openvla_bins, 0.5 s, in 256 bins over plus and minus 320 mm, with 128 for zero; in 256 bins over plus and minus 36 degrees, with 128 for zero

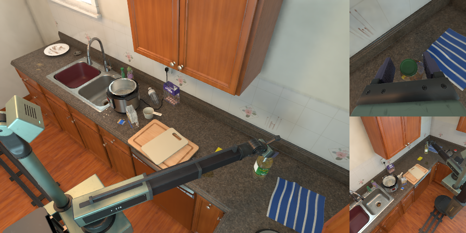R 556 191 1339, 75 17 63, 39 66 -65, 67. Base. Camera 2273, 0 -70 -71

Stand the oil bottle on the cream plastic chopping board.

131 127 129 128 128 128 0 128 128 128
